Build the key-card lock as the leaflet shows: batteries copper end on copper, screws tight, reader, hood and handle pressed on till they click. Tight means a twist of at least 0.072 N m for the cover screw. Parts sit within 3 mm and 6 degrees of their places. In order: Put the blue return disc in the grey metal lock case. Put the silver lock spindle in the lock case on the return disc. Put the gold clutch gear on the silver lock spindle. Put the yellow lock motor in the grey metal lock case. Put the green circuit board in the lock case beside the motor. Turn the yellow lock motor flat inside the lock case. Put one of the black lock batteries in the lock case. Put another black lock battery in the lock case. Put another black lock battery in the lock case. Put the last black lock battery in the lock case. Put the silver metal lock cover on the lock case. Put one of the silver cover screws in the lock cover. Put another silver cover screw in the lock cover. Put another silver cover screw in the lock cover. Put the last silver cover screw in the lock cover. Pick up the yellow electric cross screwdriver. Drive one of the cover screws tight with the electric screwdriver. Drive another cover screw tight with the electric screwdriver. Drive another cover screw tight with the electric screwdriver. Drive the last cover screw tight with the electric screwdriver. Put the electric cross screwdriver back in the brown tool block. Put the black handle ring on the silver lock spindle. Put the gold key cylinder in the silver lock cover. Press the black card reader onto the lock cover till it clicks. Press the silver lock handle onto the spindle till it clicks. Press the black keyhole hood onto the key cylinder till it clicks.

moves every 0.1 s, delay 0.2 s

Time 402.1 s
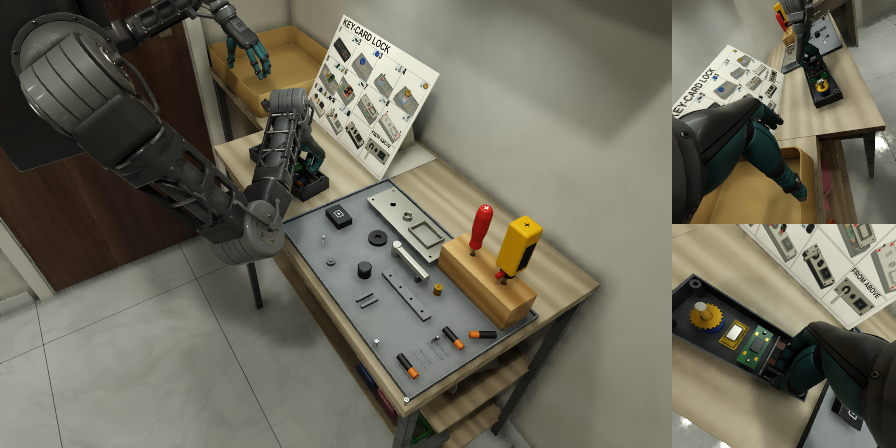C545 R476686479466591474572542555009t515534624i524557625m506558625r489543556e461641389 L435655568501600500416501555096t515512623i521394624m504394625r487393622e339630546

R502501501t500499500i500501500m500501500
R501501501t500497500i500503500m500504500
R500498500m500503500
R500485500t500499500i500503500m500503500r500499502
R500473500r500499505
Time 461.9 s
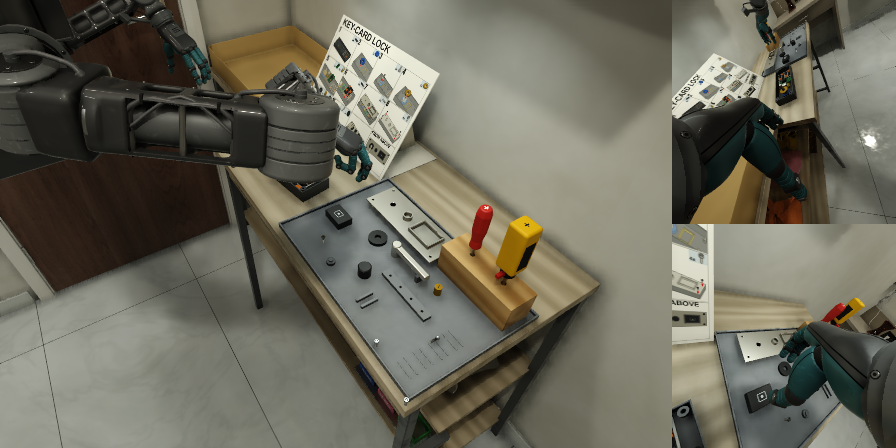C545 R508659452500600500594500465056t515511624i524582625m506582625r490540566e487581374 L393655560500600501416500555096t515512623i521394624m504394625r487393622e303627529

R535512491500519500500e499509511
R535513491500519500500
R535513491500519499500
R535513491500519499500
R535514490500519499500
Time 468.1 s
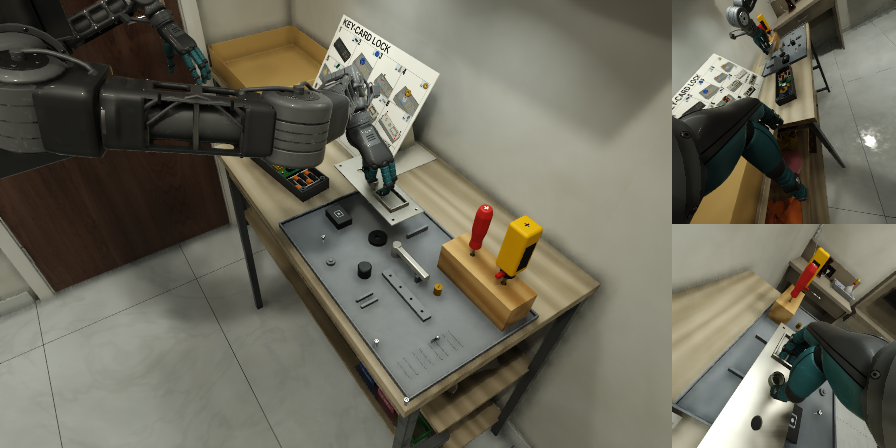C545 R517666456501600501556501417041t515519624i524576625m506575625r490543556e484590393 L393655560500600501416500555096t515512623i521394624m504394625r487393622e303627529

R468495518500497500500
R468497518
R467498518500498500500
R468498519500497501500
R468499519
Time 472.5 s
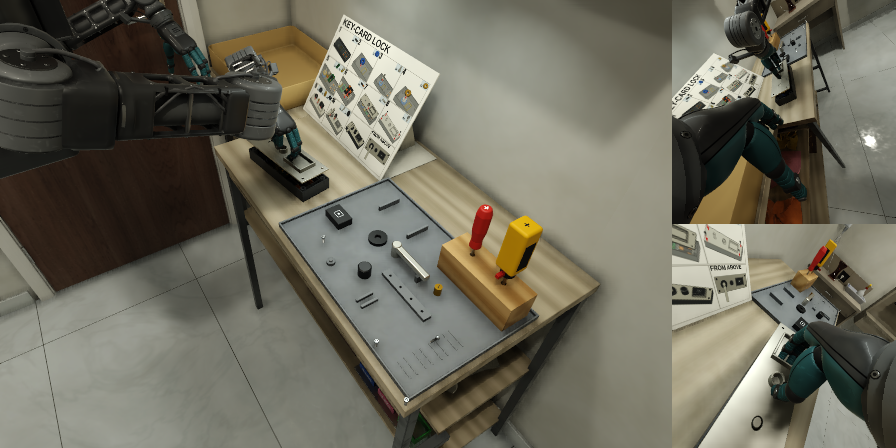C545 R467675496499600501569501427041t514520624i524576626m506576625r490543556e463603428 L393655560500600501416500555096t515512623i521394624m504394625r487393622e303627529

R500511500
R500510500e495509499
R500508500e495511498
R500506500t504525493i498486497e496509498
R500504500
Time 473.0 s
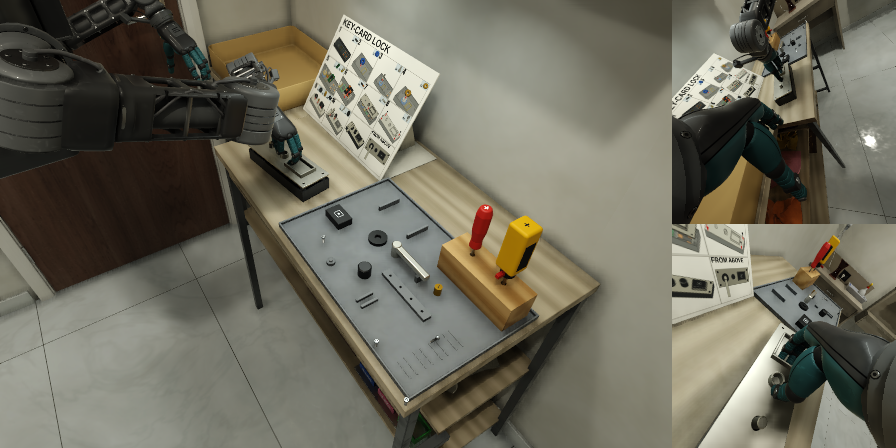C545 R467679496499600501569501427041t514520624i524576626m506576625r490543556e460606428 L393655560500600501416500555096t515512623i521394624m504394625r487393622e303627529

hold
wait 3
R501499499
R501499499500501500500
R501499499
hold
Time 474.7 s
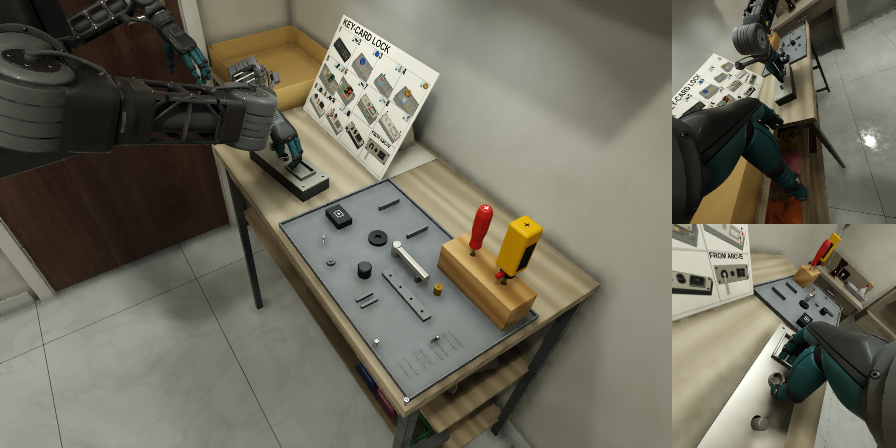C545 R468681495499600501568501427041t515520624i523576625m506576625r490543556e460608428 L393655560500600501416500555096t515512623i521394624m504394625r487393622e303627529

R500500500
hold
R501501500t503519496i499489498m500491498
Rt501506499i500496499m500497499
Rt500499500i500501500m500501500
Rt500497500i500503500m500503500
Rt500496500i500505500m500505500
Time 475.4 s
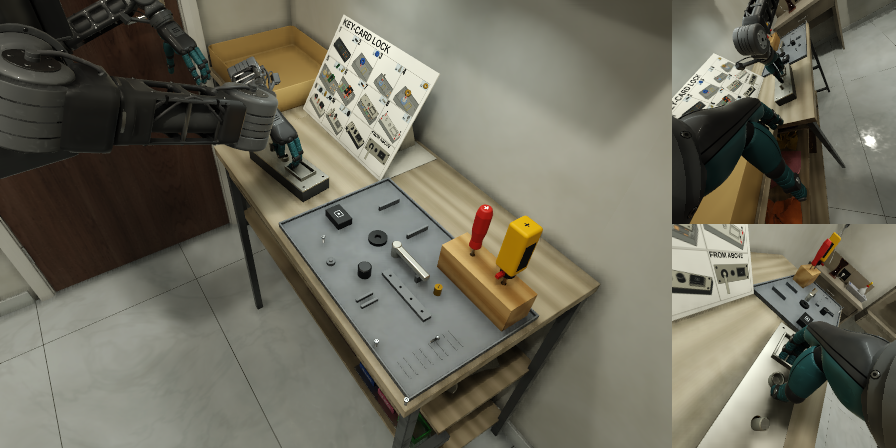C545 R468681495499600501568501427043t514518624i524577625m506576625r490543556e460608428 L393655560500600501416500555096t515512623i521394624m504394625r487393622e303627529

Rt501494500i500506500m500506500r500498504
Rt501496500i500502500m500503500r500497506
Rr500498508
hold
Rr500500504
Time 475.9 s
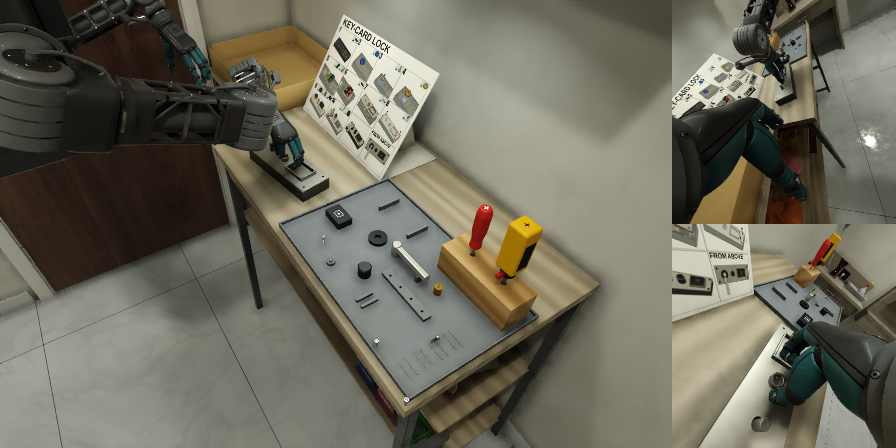C545 R468681495500600501568501427055t515512624i523582625m506582625r490540561e460608428 L393655560500600501416500555096t515512623i521394624m504394625r487393622e303627529

hold
hold
R500484499
R501469497500498500500
R505471491500492501500
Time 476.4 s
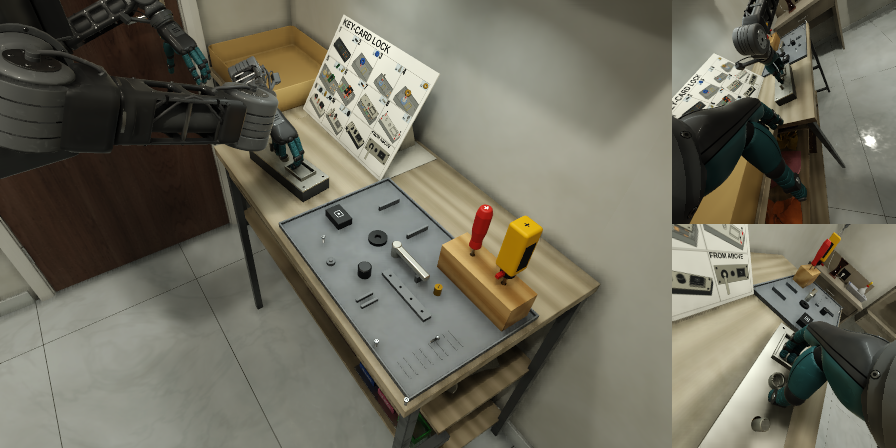C545 R468679495499600501568501427055t515512624i523582625m506582625r490540566e461607427 L393655560500600501416500555096t515512623i521394624m504394625r487393622e303627529

R507484484499487501500
R508493479498484501500
R508497478498482501500e521490474
R509498478498481501500e521488473
R509498478498481501500e519488472
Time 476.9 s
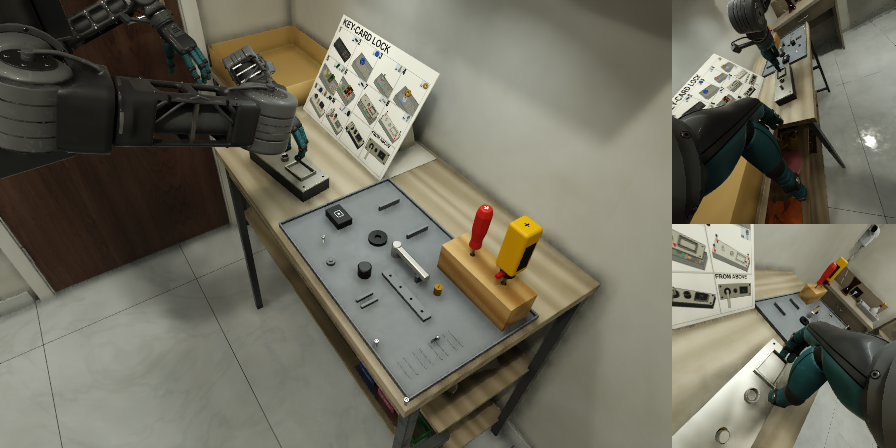C545 R472670486498600499585501448055t515512624i523582625m506582625r490540566e472602416 L393655560500600501416500555096t515512623i521394624m504394625r487393622e303627529

R508499478498481501500e517489471
R508499478498481501500
R509500477498482501500
R509500477498482501500
R508500478498481501500
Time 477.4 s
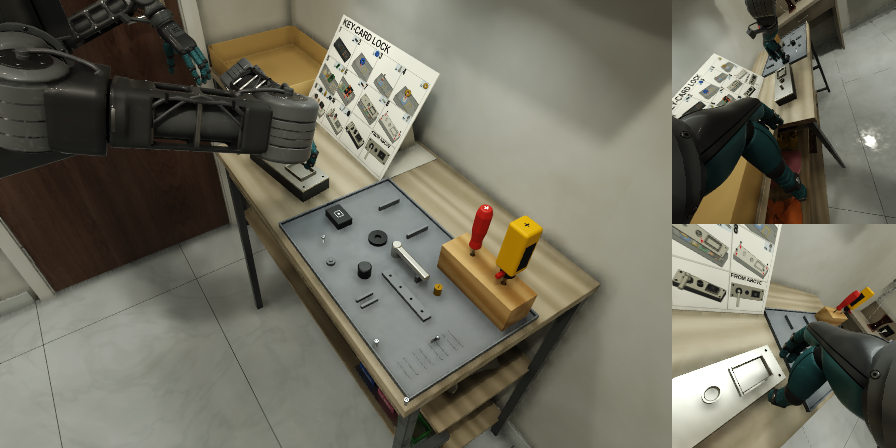C545 R476669474498600495598501479055t515512624i523582625m506582625r490540566e480596401 L393655560500600501416500555096t515512623i521394624m504394625r487393622e303627529

R508501478498481501500
R508502478498482501500e508488469
R508503477498482500500e507486469
R508503478499481500500e505487468
R508503478499481500500e503489467
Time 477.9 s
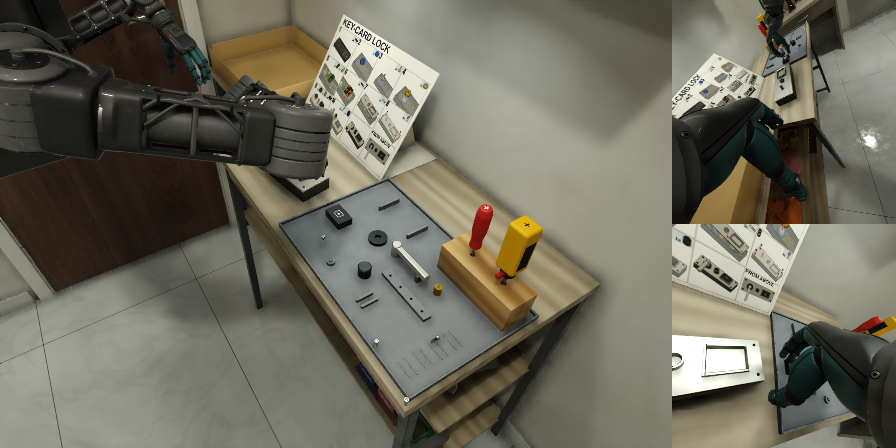C545 R480670463499600492599501510055t515512624i523582625m506582625r490540566e485590384 L393655560500600501416500555096t515512623i521394624m504394625r487393622e303627529

R508504477498481500500e501490467
R508504477498482500500e500489466
R508505478499482500500e498490466
R508506478499481499500e496492466
R508506477499481499500e494492467
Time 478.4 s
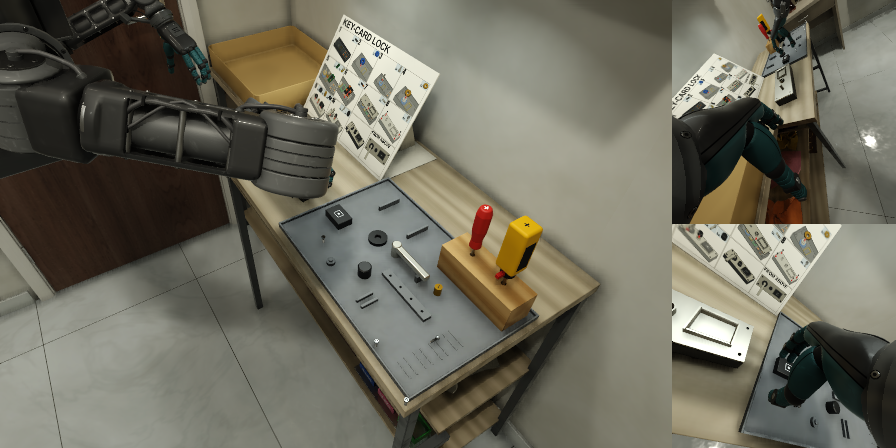C545 R485672452503599490590502544055t515512624i523582625m506582625r490540566e486584367 L393655560500600501416500555096t515512623i521394624m504394625r487393622e303627529

R508507477499482499500e493492468
R508507478499482499500
R508508478499481499500
R507508478499481499500
R507508478499482499500e486501468
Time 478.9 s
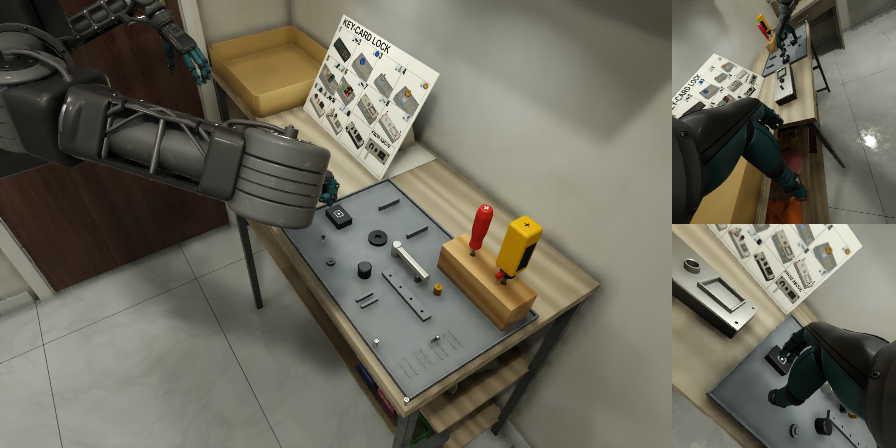C545 R489675440510599489570501572055t515512624i523582625m506582625r490540566e482580350 L393655560500600501416500555096t515512623i521394624m504394625r487393622e303627529

R506507481500485499500
R505505485500488500500
R504503492500492500500e493501487
R503502496500496500500e495504492
Re497504496
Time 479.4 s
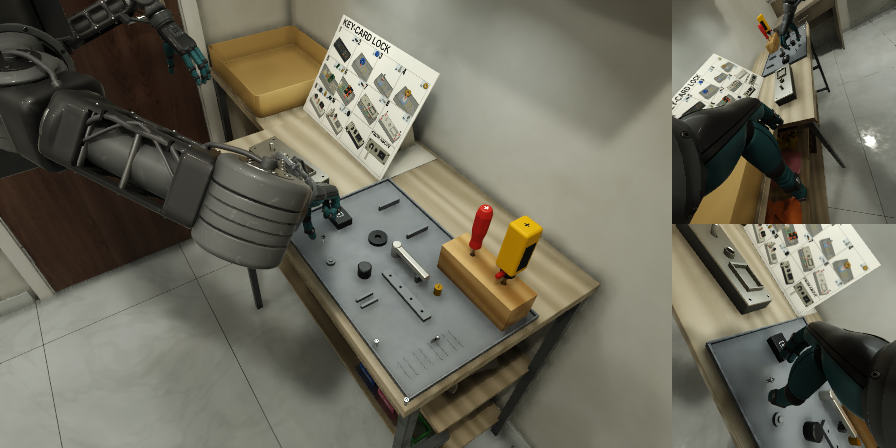C545 R493678431514599491549501587055t515512624i523582625m506582625r490540566e476580338 L393655560500600501416500555096t515512623i521394624m504394625r487393622e303627529

R500500499
hold
L500501500
hold
hold
hold
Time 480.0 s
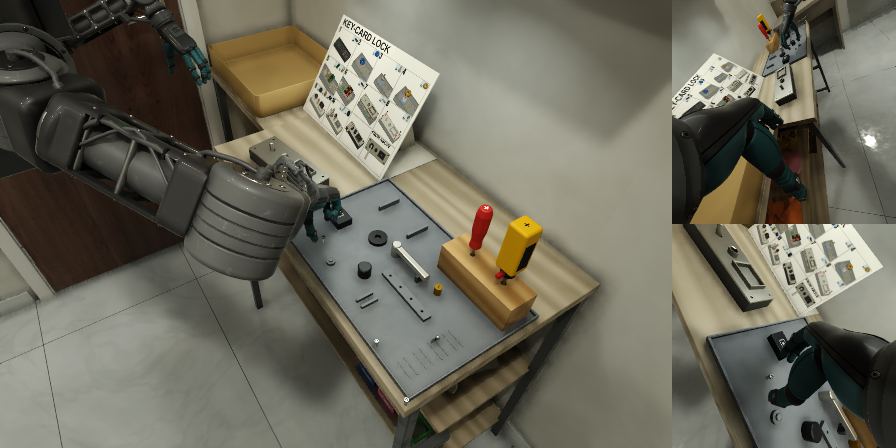C545 R493679431513599491549501587055t515512624i523582625m506582625r490540566e476581337 L393655560500600501416500555096t515512623i521394624m504394625r487393622e303627529

Ri500501500m500499500
Rt500495501i499507501m499490497
Rt500486501i496516501m499471480
Rt500480500i494517500m499466461
Rt500482498i494515497m500477457
Ri498508498
Ri497504499m501498489
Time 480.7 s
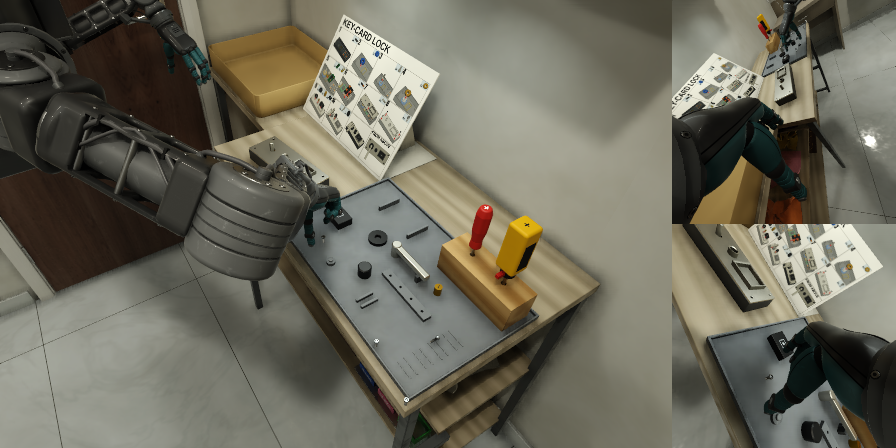C545 R493679431513599491549501587069t515490624i517602625m505545581r490540566e476581337 L393655560500600501416500555096t515512623i521394624m504394625r487393622e303627529

Rm501499496
hold
R500502500t500511501i500489501m500500499
R501505500500500499500i500488501
R501507500t500513500i500488499
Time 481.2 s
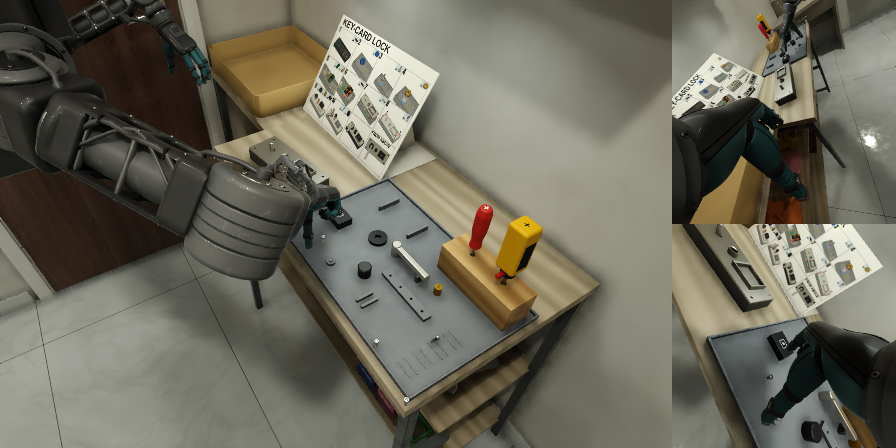C545 R493679431513599491549501587067t515491624i515602625m506544574r490540566e476581337 L393655560500600501416500555096t515512623i521394624m504394625r487393622e303627529

R501507500t500510495i500488489
R501507500500500499500t500512489i501487483
R502507500t501512484i501490485
R501508501t501510487i501490493
R501508501t501512493i501490499
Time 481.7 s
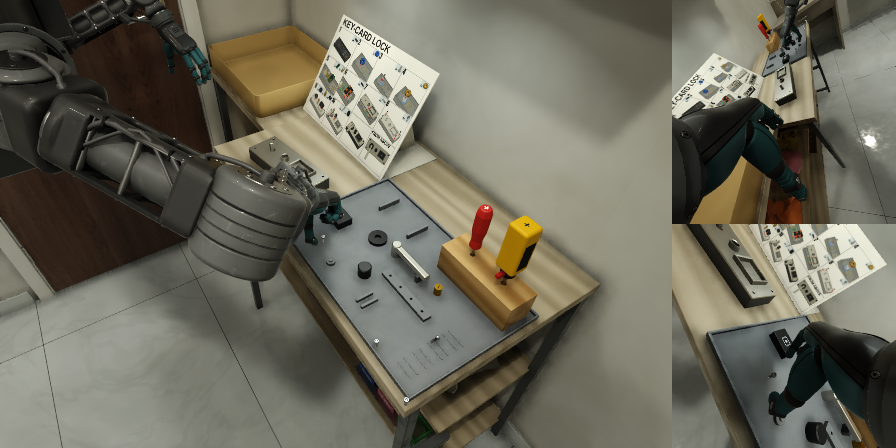C545 R494683431515598491549500587034t516512614i516578609m506544574r490540566e476584338 L393655560500600501416500555096t515512623i521394624m504394625r487393622e303627529

R501510500500499499500t500510498i501489500
R501513500t501511499i501495500
R500513500t500502500i500499499
R500508500t500498499i501497499m500500498r500500499
R500503500t500499500i500498500m500500499r500500501
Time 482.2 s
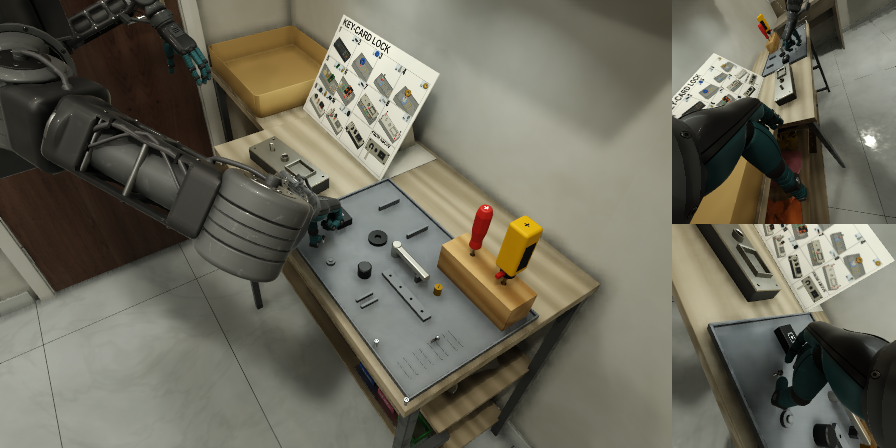C545 R494689431516598491548500588013t517527607i517567608m506544574r490540566e477587340 L393655560500600501416500555096t515512623i521394624m504394625r487393622e303627529

Rt501503500m500500501
Rm500500501r500500501
Rt500501499i500498499r500500499
Rt500502498i501495498m500500497r500500497
Rt500504500i501495500m500500501r500500499
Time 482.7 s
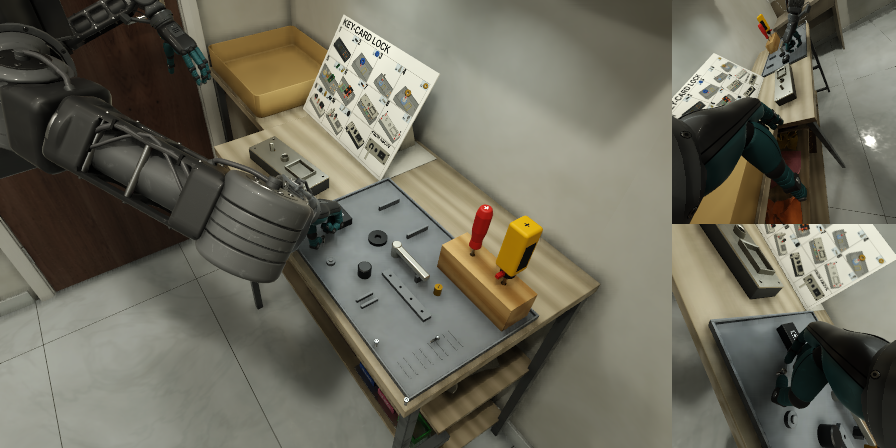C545 R494689431516598492548500588011t517528606i518564607m506543574r490540566e477587340 L393655560500600501416500555096t515512623i521394624m504394625r487393622e303627529

Ri500496501m500500501r500500501
Rt500503501i500496501
Rt500503500i500495500
Rt500503500i501495500
Rt500503500i501495500
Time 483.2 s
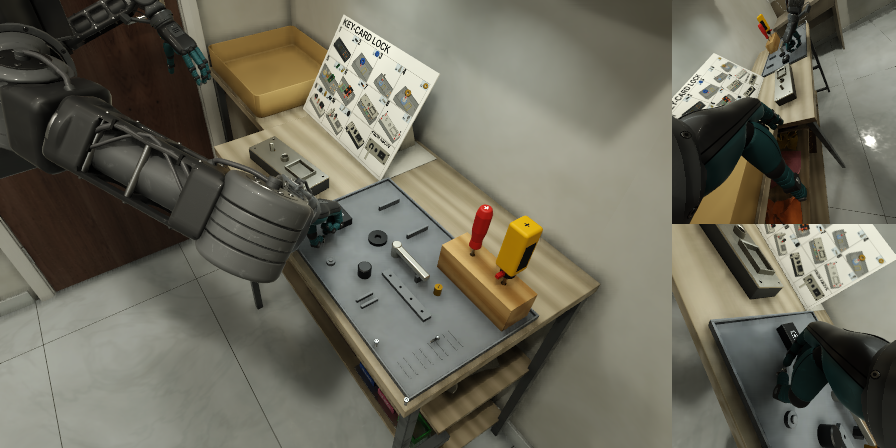C545 R494689431516598492548500588003t517533606i518558608m506543574r490540566e477587340 L393655560500600501416500555096t515512623i521394624m504394625r487393622e303627529

Rt500503500i501495500
Rt500500499i500499499
Rt500502498i500497497m500500498r500500498
Rm500500497r500500497
Rt501504498i501496498m500500497r500500497
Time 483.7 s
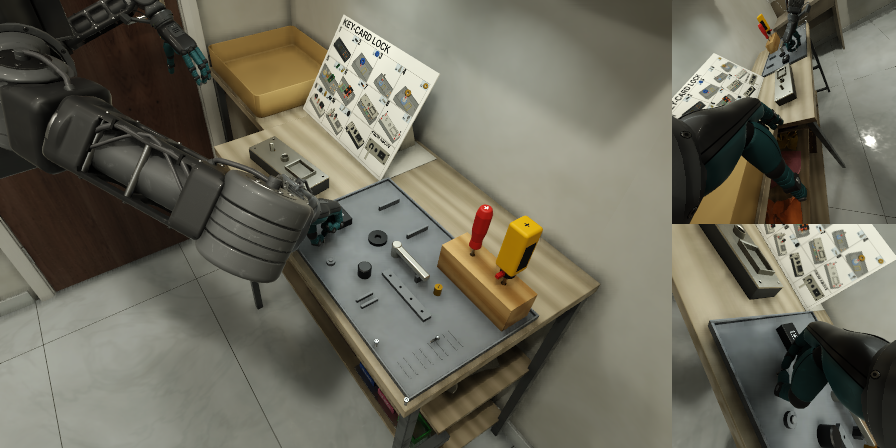C545 R494689431516598492548500588000t517534606i519554608m506543574r490540566e477587340 L393655560500600501416500555096t515512623i521394624m504394625r487393622e303627529

Rt501502499i501497499m500500497r500500497
Rm500500497r500500497
R500495500m500500497r500501498
R499489500
R500480500e499489495
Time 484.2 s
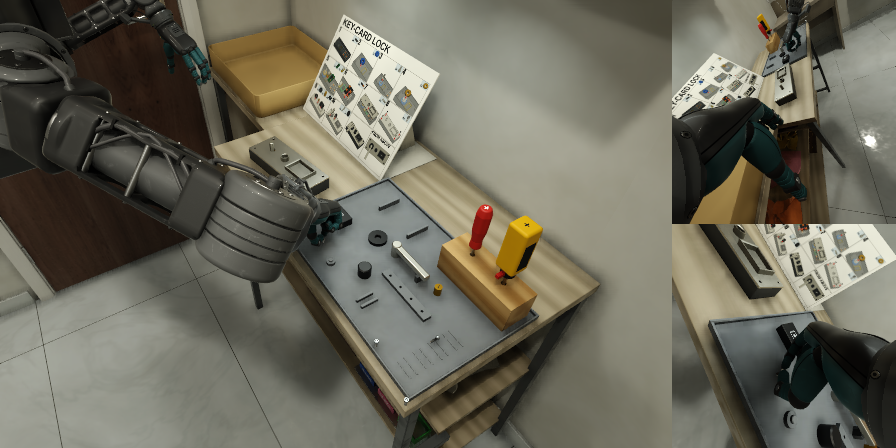C545 R494688431516598492548500588000t518535606i519554608m506544568r490541561e476587340 L393655560500600501416500555096t515512623i521394624m504394625r487393622e303627529

R500475500e499485493
R500478500
R500487500
R500494500
hold
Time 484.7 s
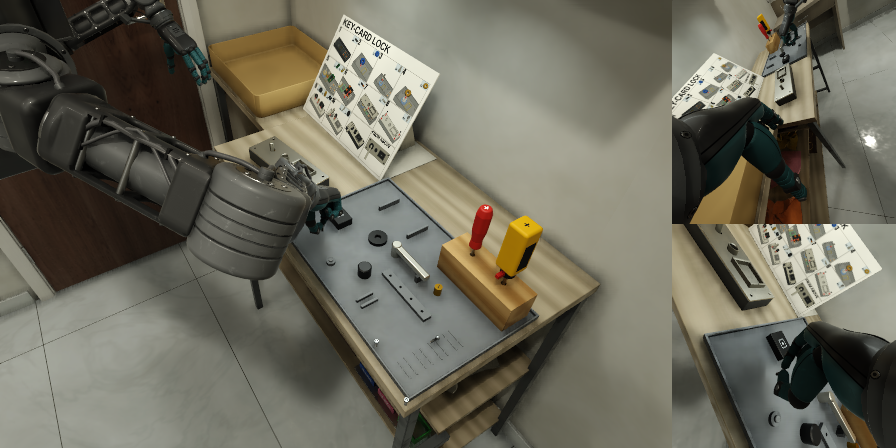C545 R494679431516598492548500588000t518535606i519554608m506544568r490541561e476581337 L393655560500600501416500555096t515512623i521394624m504394625r487393622e303627529

hold
R500500500
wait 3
R495494521500506500500
R489488543500511500500
R485487556500513500500e522510554
R485490556500513499500e520508560
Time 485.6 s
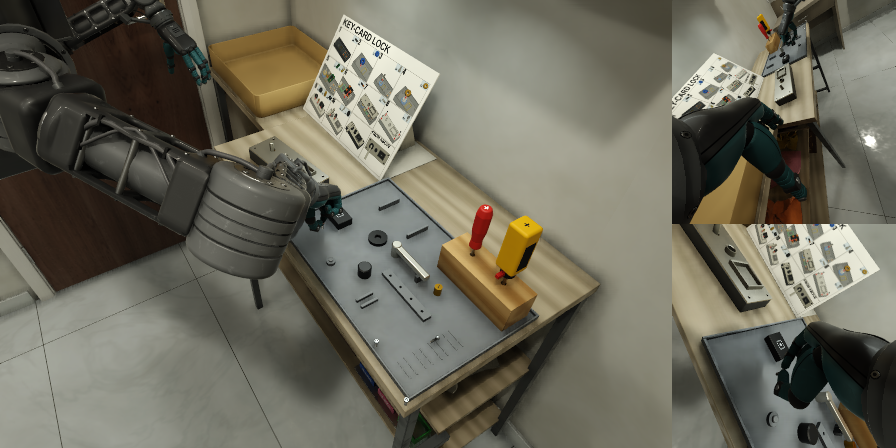C545 R492677436515598491553500585000t518535606i519554608m506544568r490541561e479583344 L393655560500600500416500555096t515512623i521394624m504394625r487393622e303627529

R485495554500513499500
R486500554500513499500
R487505551500513500500i500497498e502518561
R488509544500511500500r500500499e497517554
R493510526500506499500e496512533
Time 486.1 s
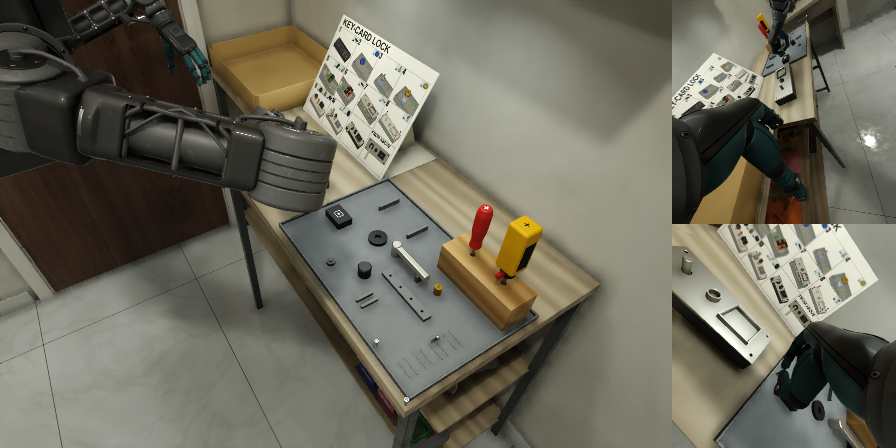C545 R485674465513598487571500570000t518535606i519554608m506544568r490541561e485590376 L393655560500600501416499555096t515512623i521394624m504394625r487393622e303627529

R497509509
R501506499
Rt499502500
Rr500500501
hold
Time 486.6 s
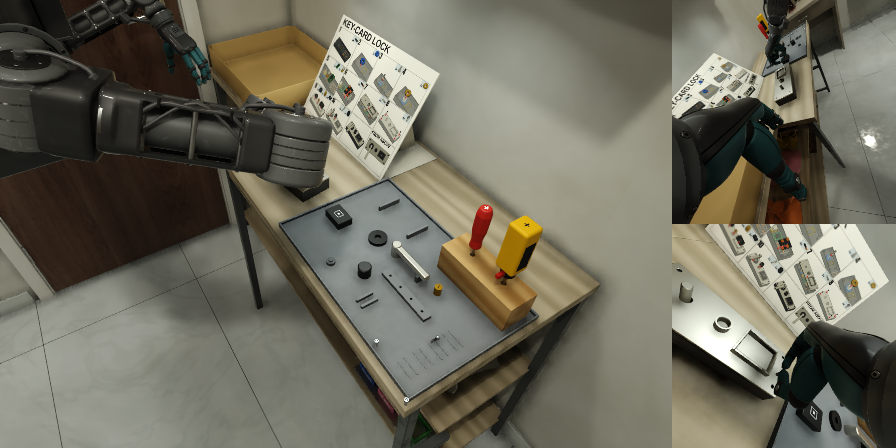C545 R482678474512598486577499564000t518535606i519554608m506543568r490541560e484594385 L393655560500600501416500555096t515512623i521394624m504394625r487393622e303627529

R500500500
hold
hold
R497502496
R495503492
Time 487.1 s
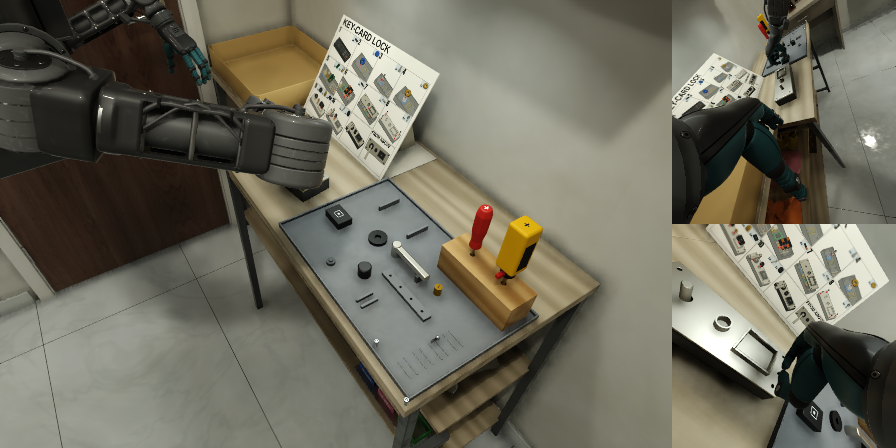C545 R482678474512598486577499564000t517534607i519553607m506543568r490541561e484594385 L393655560500600501416500555096t515512623i521394624m504394625r487393622e303627529

R494504490
R495504491
R498505495t501503498i500499500
R501505499
R502503500
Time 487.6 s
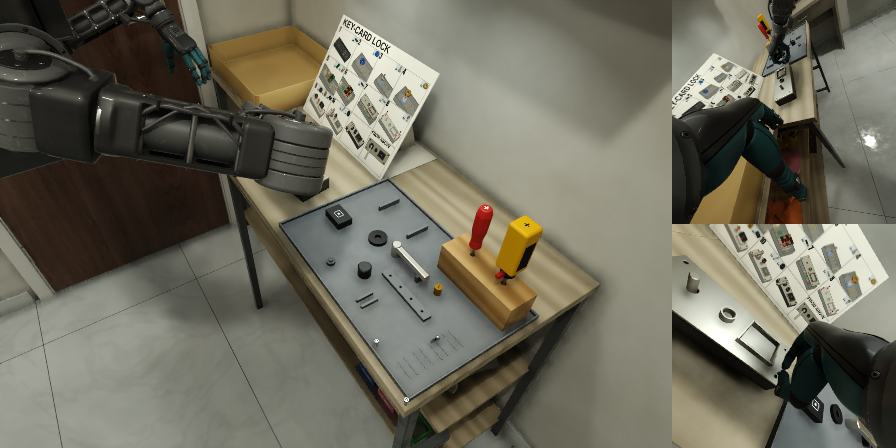C545 R480680470513598486577499564000t517534607i519553607m506543568r490541561e484595382 L393655560500600501416500555096t515512623i521394624m504394625r487393622e303627529

R502502500
hold
R501502500
hold
R500502500
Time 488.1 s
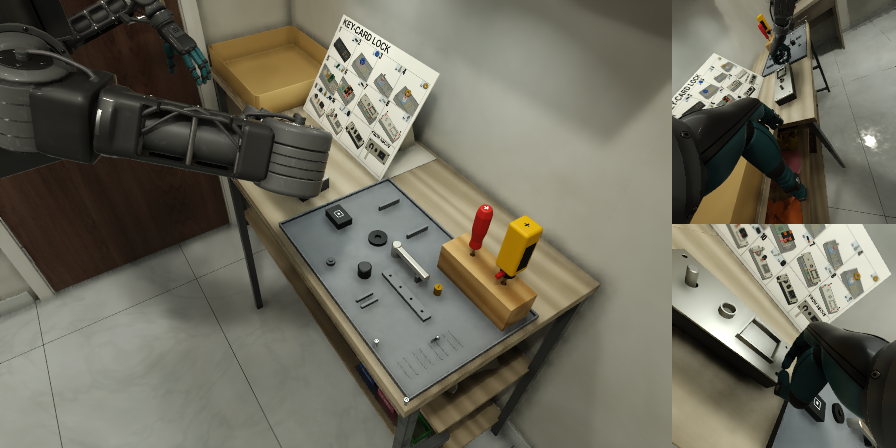C545 R481681470513598486577499564000t518535606i519554608m506543568r490541561e484596382 L393655560500600501416500555096t515512623i521394624m504394625r487393622e303627529

hold
R500503499
Rt500502499i501497498
R500502499i501496498r500501499
Rt500503499m500501499r500501498
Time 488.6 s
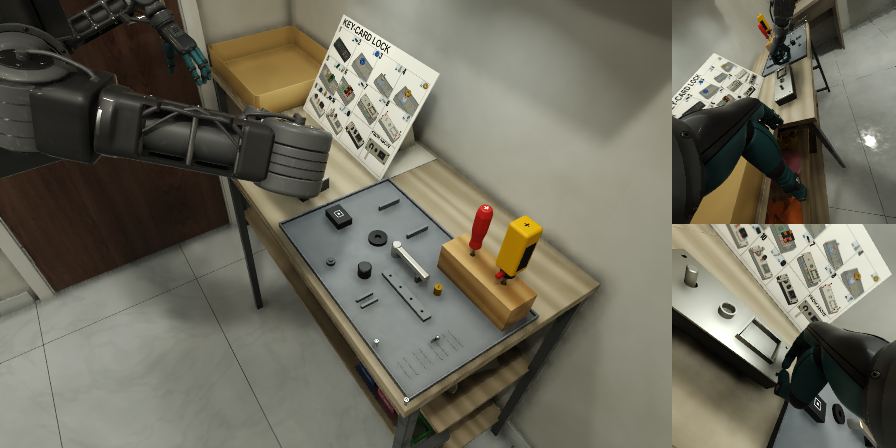C545 R481681471513598487577499564000t518535606i519554608m506543568r490541561e484596382 L393655560500600501416500555096t515512623i521394624m504394625r487393622e303627529

Rm500501498
Rm500501498r500500498
Rm500500498
hold
hold
R501502499499501506500
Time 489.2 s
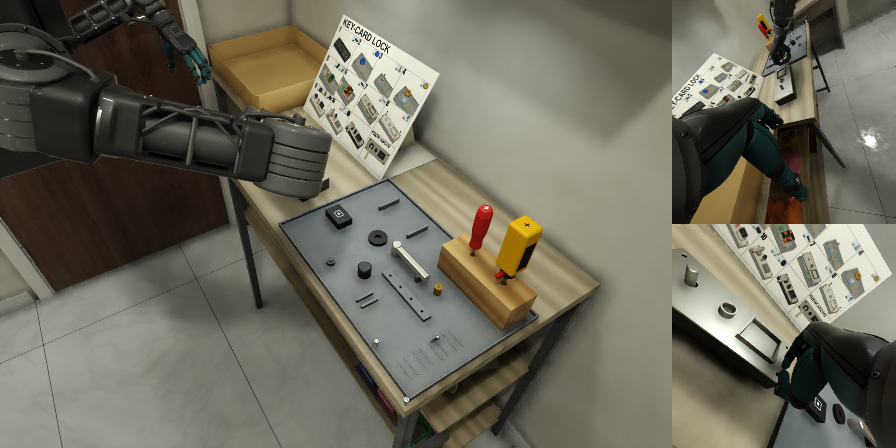C545 R481681471513598486577499564000t518535606i519554608m506544565r490542558e484596382 L393655560500600501416500555096t515512623i521394624m504394625r487393622e303627529

R502502499498501513500e502493496
R503501499498500516500
R503501499498500514500
R503501500499500509500
hold
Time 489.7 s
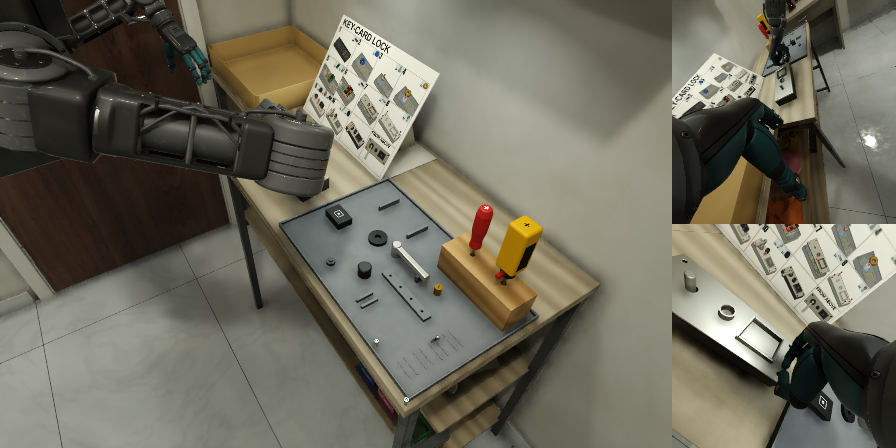C545 R481681470492598484575517564000t518535606i519554608m506544565r490542558e484593380 L394655560500600501416500555096t515512623i521394624m504394625r487393622e303627529

R500502500
R499501501
R498500501t500502499i500498498m500500501r500500501
Rm500500502
R499500499r500500502
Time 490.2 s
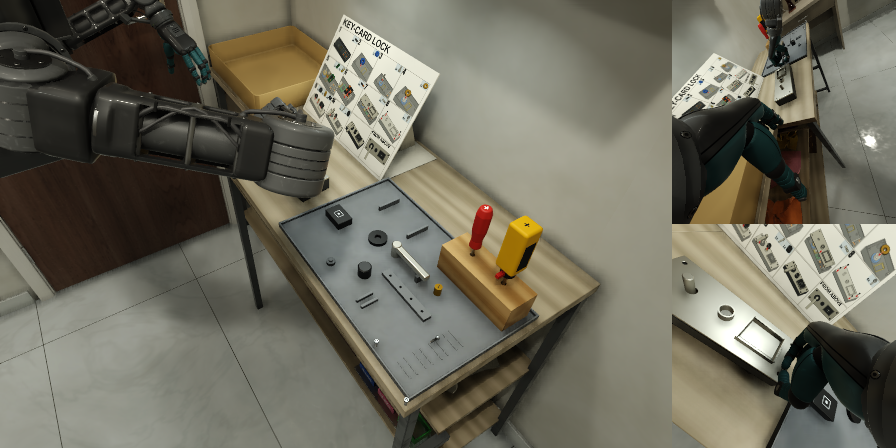C545 R481682471490598484575518564000t518535606i519554608m506544565r490542558e484593380 L393655560500600501416500555096t515512623i521394624m504394625r487393622e303627529

R500500498m500500502
R501500498
hold
R501501500
R502501501
